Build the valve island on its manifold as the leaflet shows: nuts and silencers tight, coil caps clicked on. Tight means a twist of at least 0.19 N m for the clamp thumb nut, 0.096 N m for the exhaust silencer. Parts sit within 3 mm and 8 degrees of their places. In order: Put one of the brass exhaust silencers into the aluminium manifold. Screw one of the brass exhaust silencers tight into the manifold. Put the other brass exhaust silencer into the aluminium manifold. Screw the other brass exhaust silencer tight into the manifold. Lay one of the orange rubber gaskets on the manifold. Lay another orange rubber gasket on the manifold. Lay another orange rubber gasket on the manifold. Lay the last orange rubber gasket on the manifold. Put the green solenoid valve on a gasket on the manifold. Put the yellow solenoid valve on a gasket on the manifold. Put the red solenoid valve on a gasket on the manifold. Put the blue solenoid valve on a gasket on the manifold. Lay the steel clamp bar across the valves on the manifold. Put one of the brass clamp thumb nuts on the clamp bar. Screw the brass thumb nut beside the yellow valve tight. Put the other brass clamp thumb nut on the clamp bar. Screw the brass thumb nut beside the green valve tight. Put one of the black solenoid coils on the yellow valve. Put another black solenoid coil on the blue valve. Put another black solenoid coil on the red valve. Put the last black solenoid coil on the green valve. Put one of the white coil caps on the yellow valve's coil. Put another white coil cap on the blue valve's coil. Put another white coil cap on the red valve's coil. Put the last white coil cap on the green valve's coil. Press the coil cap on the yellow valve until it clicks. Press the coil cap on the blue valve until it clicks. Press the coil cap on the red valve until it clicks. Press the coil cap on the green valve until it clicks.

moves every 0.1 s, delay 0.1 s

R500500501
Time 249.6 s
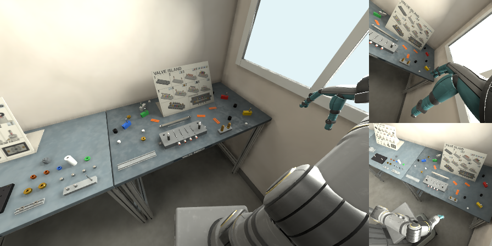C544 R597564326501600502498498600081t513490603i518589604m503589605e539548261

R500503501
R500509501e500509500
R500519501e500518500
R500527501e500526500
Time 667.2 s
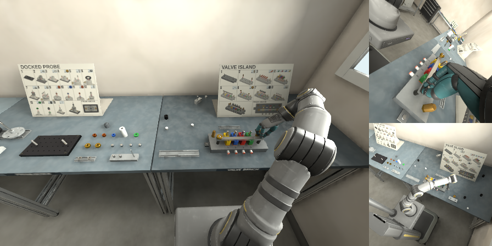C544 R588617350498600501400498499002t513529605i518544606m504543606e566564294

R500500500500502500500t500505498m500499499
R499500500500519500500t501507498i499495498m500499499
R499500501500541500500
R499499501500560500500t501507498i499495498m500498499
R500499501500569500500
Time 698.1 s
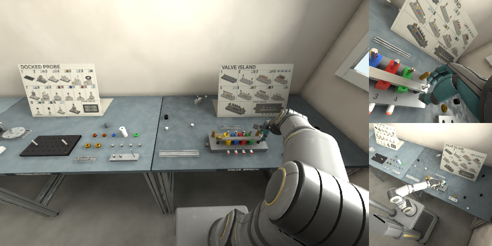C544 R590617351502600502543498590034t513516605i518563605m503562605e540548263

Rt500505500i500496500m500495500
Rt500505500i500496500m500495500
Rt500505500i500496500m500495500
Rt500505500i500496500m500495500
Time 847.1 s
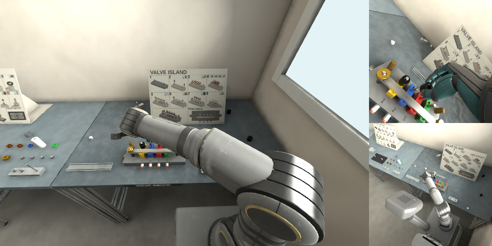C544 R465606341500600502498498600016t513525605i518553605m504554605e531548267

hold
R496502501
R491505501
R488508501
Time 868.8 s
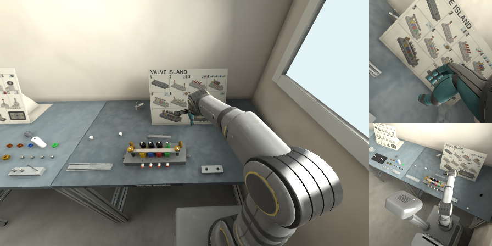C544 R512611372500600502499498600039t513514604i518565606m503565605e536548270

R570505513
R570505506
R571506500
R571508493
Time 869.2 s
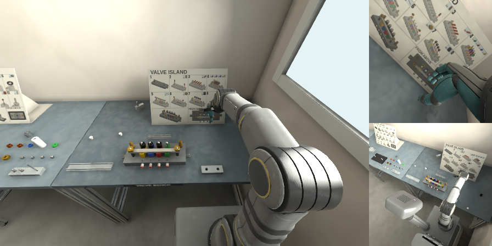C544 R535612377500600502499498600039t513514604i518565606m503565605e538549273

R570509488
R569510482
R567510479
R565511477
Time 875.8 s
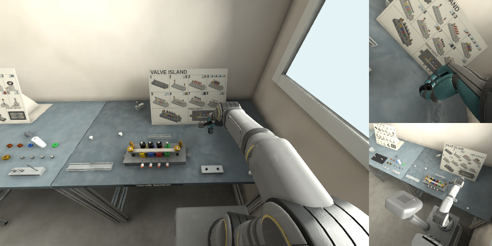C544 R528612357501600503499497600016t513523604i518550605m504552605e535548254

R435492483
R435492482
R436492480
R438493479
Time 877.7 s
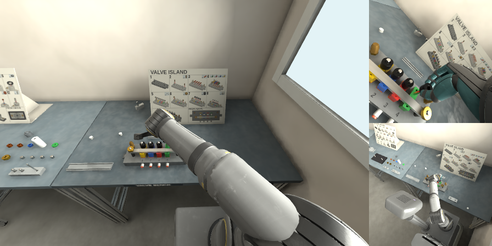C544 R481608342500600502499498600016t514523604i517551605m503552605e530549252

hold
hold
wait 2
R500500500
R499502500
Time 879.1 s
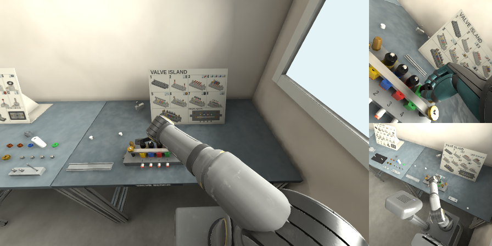C544 R481615342501600502499498600016t512524604i518551606m503553605e530549254

R501509500
R501507501
hold
hold
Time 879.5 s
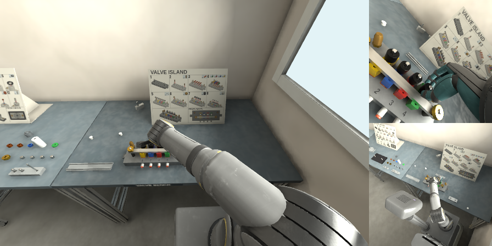C544 R481618342501600503499497600016t512524604i518551605m503553605e530549254

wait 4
Rt501505499i500497499m500498499
Rt500501500i500499500m500499500
Rt500499500i500501500m500501500
Rt500498500i500502500m500502500
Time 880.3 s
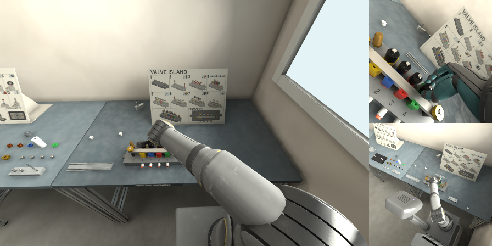C544 R481618342500600502499498600017t512523604i518551606m503553605e530549255

R501501500t500498500i500502500m500503500
Rt500497500i500503500m500503500
Rt500491500i500510500m500508500
Rt500490500
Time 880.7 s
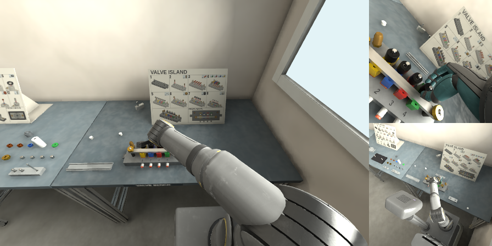C544 R481618342500600502499498600020t512522604i518553606m503556606e530549255

Rt501490500
Rt501492500m501502500
hold
hold
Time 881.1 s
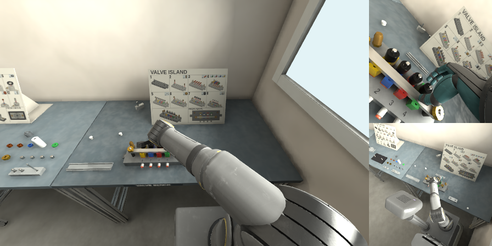C544 R481618342500600502499498600037t513513604i518562606m503563606e530549255

hold
Rt500499501
hold
Rt500501501
Rt500501500
Rt500502500
R501499501t500497500i500504500m500504500
R500492501t500491500i500510500m500510500
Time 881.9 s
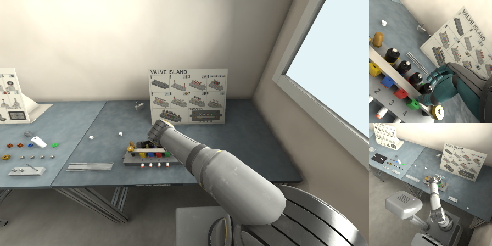C544 R481618342500600502499498600039t513512605i518563606m504563606e530549255

R500484501t500483499i500515500m500515500
R500475500t500482499i500517500m500517500
R501473499t500486499m500516500
R501479499t500494499i500509499
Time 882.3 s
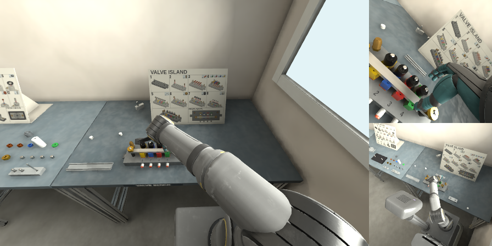C544 R480612342500600502499498600072t513495604i518580606m504579606e530549253

R501488500t500499500m500505499
hold
hold
hold
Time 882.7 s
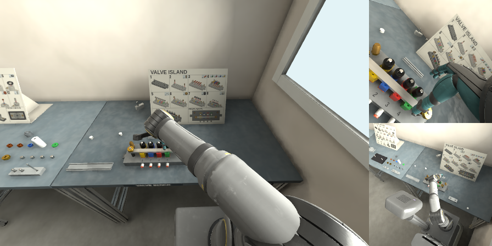C544 R481608341500600503499497600081t513492604i518586605m504587605e530549252

hold
B501505500
B503514500
B506526500
B509536500
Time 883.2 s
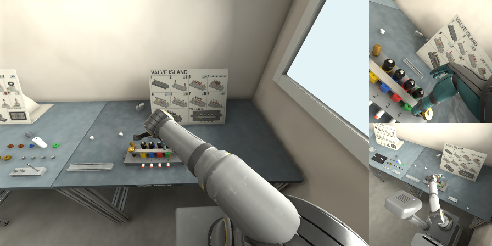C544 R480608341500600503499497600081t513492604i518586605m504587605e529549252

B511546500
B512554500
B514560500
B515565500
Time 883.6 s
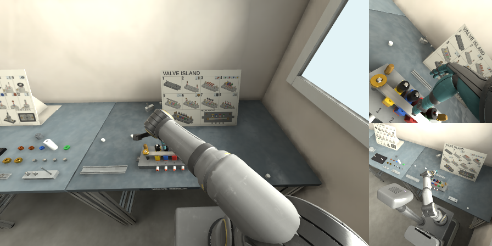C544 R480608341500600503499497600081t513492604i518586605m504587605e530549252

B516568500
B516570500
B516569500
B515567500
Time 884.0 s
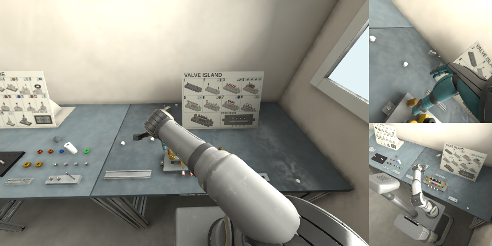C544 R481608341500600503499497600081t513492604i518586605m504587605e530549252

B514562500
B513557500
B512549500
B510541500
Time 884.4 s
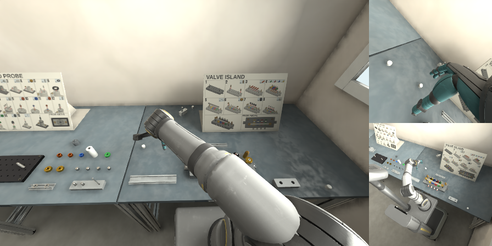C544 R481608341501600502499498600081t513492604i518586605m504587605e531549252

B507531500
B504520500
B502509500
hold
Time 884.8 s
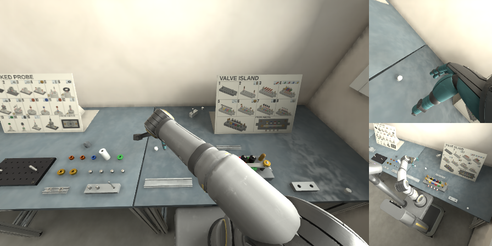C544 R481608341501600502499498600081t513492604i518586605m504587605e531549252

hold
hold
hold
R501499502
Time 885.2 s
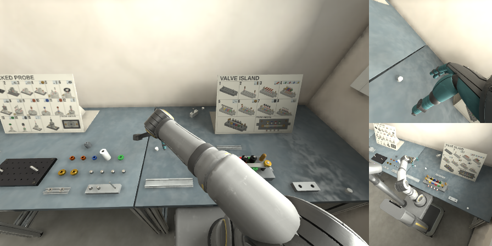C544 R481608341500600503499497600081t513492604i518586605m504587605e530549252

R501496506500500502500
R500490514499501504500
R501483527498501508500
R505477542497502511500
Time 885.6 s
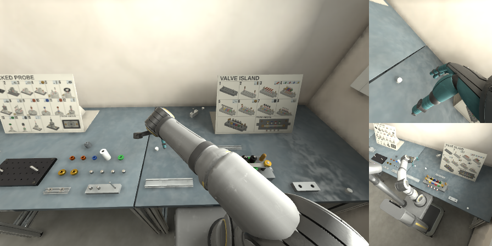C544 R480607343499600502499498600081t513492604i518586605m504587605e530549253

R512474557497504513500
R522475571497506513500
R533482583497508512500e511508563
R546493591498510510500e508515567
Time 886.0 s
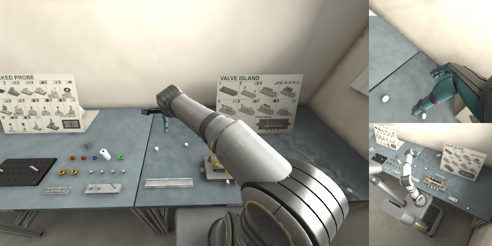C544 R483599359486599499503501600081t513492604i518586605m504587605e533548267

R556506594499510506500e503522568
R564518592500511501500e500528567
R568527585500510496500e498534564
R566533574501509492500e495538558
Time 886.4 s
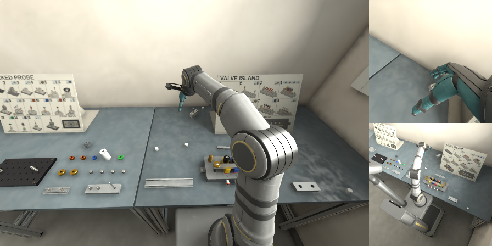C544 R500599389477597498514505599081t513492604i518586605m504587605e536554290

R560536562501507488500e494540550
R550534550502505486500e492539541
R540529539502503486500e492536533
R529523528502501488500e493530524
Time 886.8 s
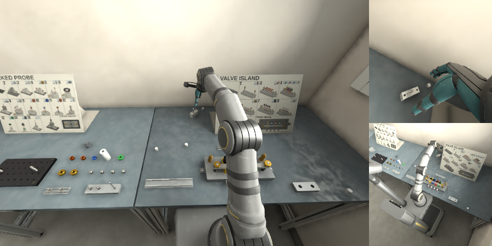C544 R521610412488599499523504597081t513492604i518586605m504587605e534568308

R519516519502500490500
R511509511
hold
R502501502
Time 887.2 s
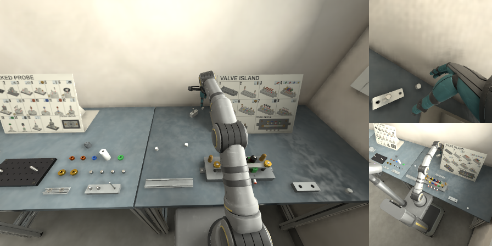C544 R529617419500600501524499597081t513492604i518586605m504587605e533577315

hold
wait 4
R500499499
hold
hold
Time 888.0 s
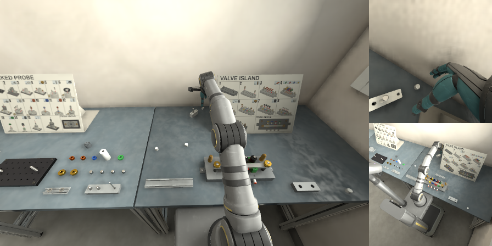C544 R530617420501600501524499597081t513492604i518586605m504587605e533577315

hold
R501505498
R502512497
R502515496
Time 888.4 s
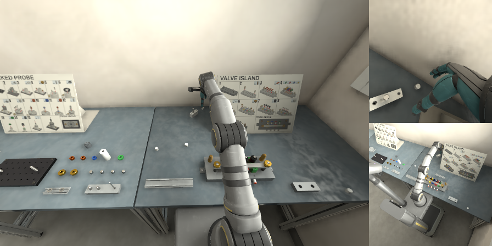C544 R530618420501600501524499597081t513492604i518586605m504587605e533577315

R502515497
R501509498
hold
hold
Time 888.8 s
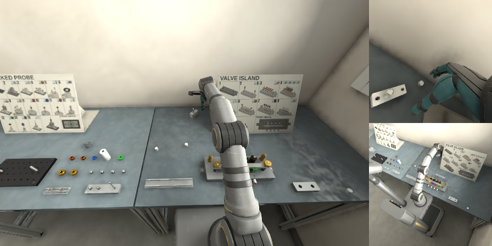C544 R530622419501600501524498597081t513492604i518586605m504587605e533575313

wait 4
R501510501
R500519502
R500523502
R500520501
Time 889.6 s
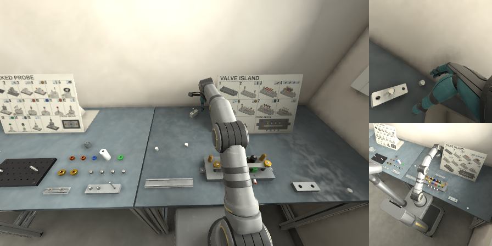C544 R530625419501600501524499597081t513492604i518586605m504587605e532575314

R501517500
R502516499
R501513500
R501510500
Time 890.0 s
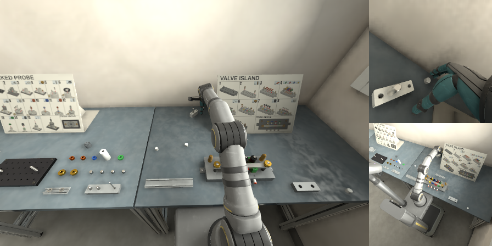C544 R530631419501600501524499597081t513492604i518586605m504587605e532576314

hold
R500502500
hold
Rt500504500i500496500m500497500
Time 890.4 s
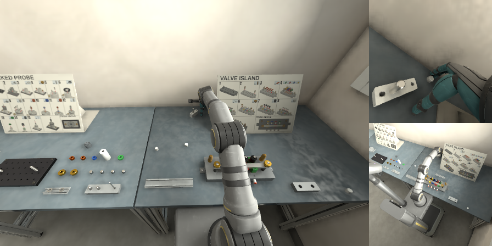C544 R530634419501600501524499597081t513492604i518586605m504587605e532576315

Rt500504501i500498501m500498500
Rt500508502i499495501m500497501
Rt500501500i500499500m500499500
Rt500504500i500497500m500498500
Rt500505500i500498500m500498500
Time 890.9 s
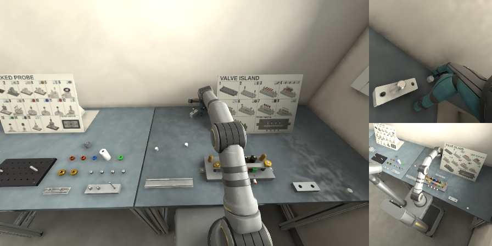C544 R530634419501600501524499597072t513498606i518581606m504584605e532576315

Rt500498499i500500499m500498500
Rt500499500i500499500
Rt500499499m500497500
Rt500503500i500496500m500495500
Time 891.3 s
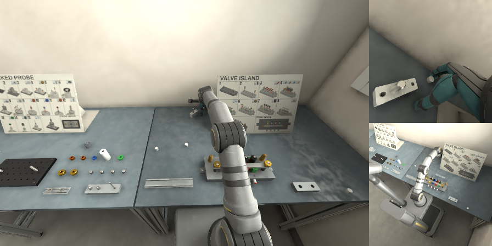C544 R530634419501600501524499597070t513498605i518580606m504582605e532576315

Rm500495500
hold
Rt500503500i500501500m500499500
Rt500500499i500500499m500499500
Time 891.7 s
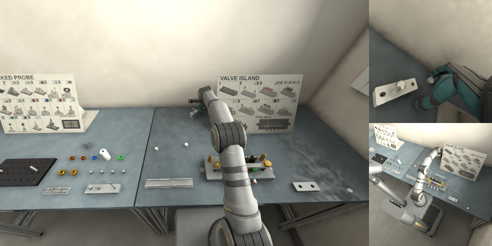C544 R530634419501600501524499597062t513503605i518577605m504577605e532576315

Rt500501500i500499500
Rt500505500i500495500m500497500
Rt500505500m500495500
Ri500496500m500495500
Rt500501500m500499500
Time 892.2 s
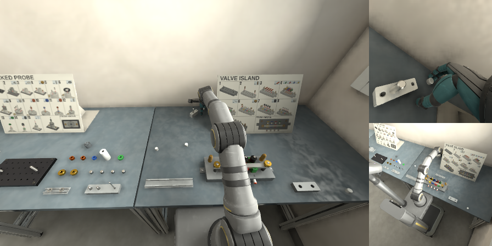C544 R530634419501600501524499597054t513506605i518573605m504573605e532576315

Rt500506500i500495500m500498500
Rt500502500i500499500m500499500
Rt500506500i500497500m500497500
Rt500502500i500496500m500496500
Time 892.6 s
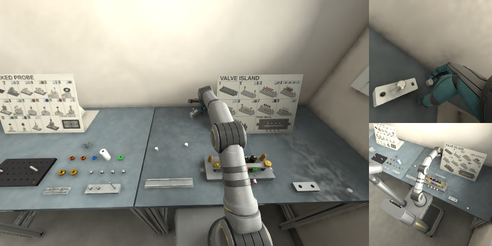C544 R530634419501600501524499597048t513510605i518570605m504571605e532576315

Rt500503500m500495500
Rt500503500m500499500
Rt500501500m500498500
Rt500502500i500498500
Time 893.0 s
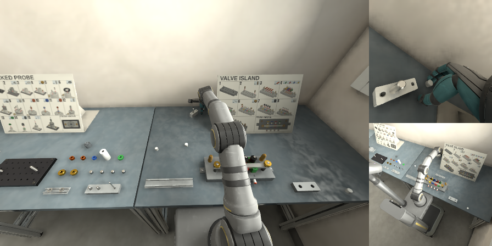C544 R530634419501600501524499597041t513513605i518566605m504567605e532576315

Rt500506499i500495499m500497499
Rt500504500i500495500m500495500
Rt500504500m500495500
Rm500496500
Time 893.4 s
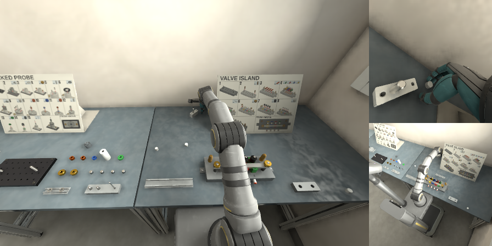C544 R530634419501600501524499597033t513517604i518561605m504564605e532576315

Rt500503500i500498500m499500500
Rt499501500i500498500m500498500
Rt499504500i500495500m500495500
Rt500504500m500495500
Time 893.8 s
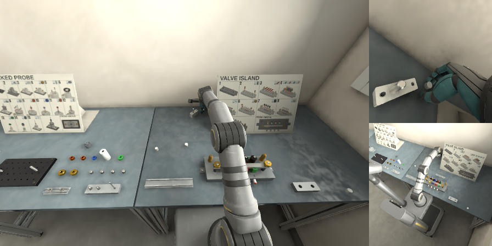C544 R530634419501600501524499597029t513519604i518559605m503561605e532576315

Rt500504500m500495500
Rt500503499i500497499m500499500
Rt500501500i500499500m500498500
Rt500502500i500498500m500499500
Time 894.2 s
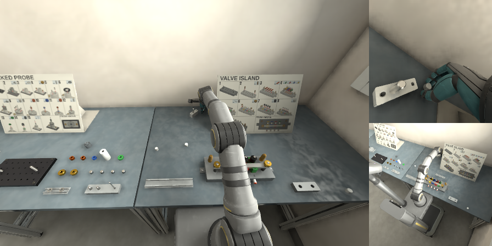C544 R530634419501600501524499597019t513524604i518555605m504556605e532576315

Rt500500501m500498500
Rt500504500i500495500m500495500
Rt500505500i500495500
Rt500506500i500495500m500495500
Rt500505500i500495500m500495500
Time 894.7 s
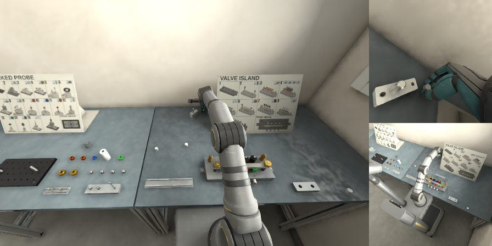C544 R530634419501600501524499597012t513527605i518550605m504552605e532576315

Rt500502499i500498499m500499499
Rt500506498i500496499m500499499
Rt500508497i500496498
Rm500497499
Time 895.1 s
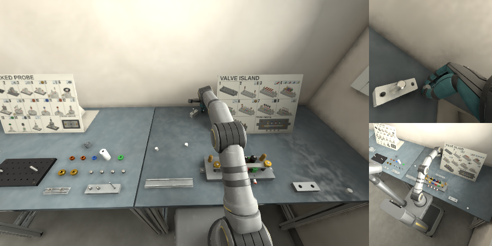C544 R530634419501600501524499597010t513527605i518549605m503551605e532576315

Ri500495498
hold
Rt501507498
R500498500
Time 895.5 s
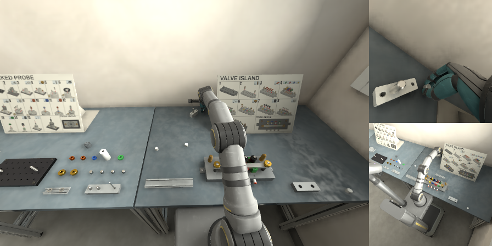C544 R530634419501600501524499597009t513529604i518549605m503551605e532576315

R500494499
R498488497
R495482494500499500500
R490475487500498500500
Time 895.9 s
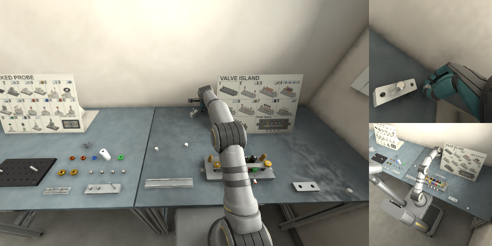C544 R530633419501600501524499597009t513529604i518548605m503551605e532576314

R484467478500497500500
R479463466500496500500
R476464455500494500500
R480470445500493500500
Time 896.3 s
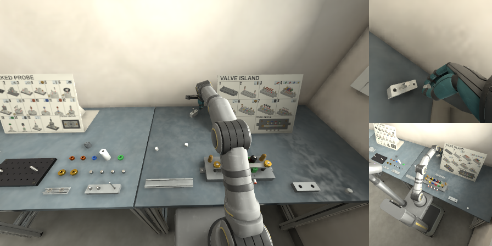C544 R525623413501600502522498598009t513529604i518548605m503550605e531568308

R489477437499492500500
R503483432499492500500
R517486432499492500500
R529488435499492500500
